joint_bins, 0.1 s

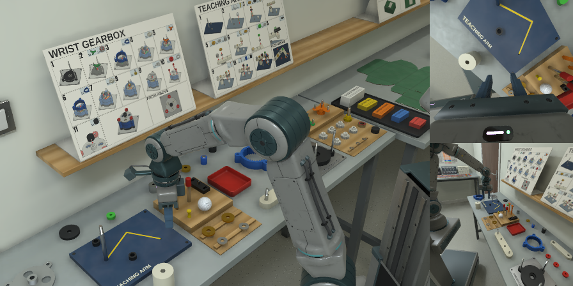R joints 28 16 -25 110 8 56 -50, 350 -330 150, 0 1 -100, -11 -99 -1, 40. Torso joints 430. Base. Camera 473 632 989, -21 -82 -54, -97 25 0

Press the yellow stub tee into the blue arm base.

139 137 127 122 133 127 118 93 128 128 128 128
